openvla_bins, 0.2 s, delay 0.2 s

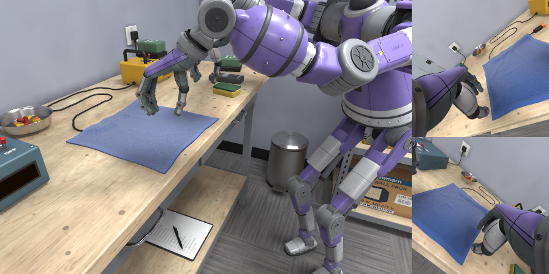R -4 -172 802, -1 87 50, -95 -17 27, 37, tips 15 21 124, 21 72 125, 4 73 125, -12 74 122. L -89 -63 611, -5 91 41, 97 15 -20, 38, tips 15 -20 124, 21 -73 125, 4 -74 125, -12 -74 122. Camera 1039, 0 -87 -49

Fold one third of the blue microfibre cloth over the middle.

128 140 135 128 128 128 98 128 128 128 128 128 128 128 128 128 128 128 128 128 140 135 128 128 128 103 128 128 128 128 128 128 128 128 128 128 128 128
